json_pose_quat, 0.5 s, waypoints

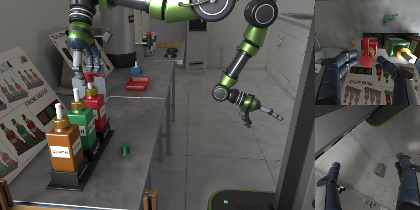R 17 -206 674, -65 -15 -75, 69 -52 -50, 126, tips 0 -75 146, 12 74 147, -12 74 147. L 640 178 992, 0 -11 -99, 9 99 -11, 43, tips 0 31 146, 12 -29 146, -12 -30 147. Base. Camera 348 871 1217, 12 -91 -41, -99 -12 -2
{"right": {"position": [0.017, -0.206, 0.674], "rotation": [0.110, -0.802, -0.479, 0.339], "gripper": 0.126, "thumb": [0.000, -0.075, 0.146], "index": [0.012, 0.074, 0.147], "middle": [-0.012, 0.074, 0.147]}, "left": {"position": [0.640, 0.178, 0.992], "rotation": [0.000, -0.043, -0.998, 0.054], "gripper": 0.043, "thumb": [0.000, 0.031, 0.146], "index": [0.012, -0.029, 0.146], "middle": [-0.012, -0.030, 0.147]}, "base": [0.000, 0.000, 0.000]}

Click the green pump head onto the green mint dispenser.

{"left": {"position": [0.571, 0.194, 1.030], "rotation": [0.004, -0.164, -0.986, 0.041], "middle": [-0.012, -0.031, 0.146]}}
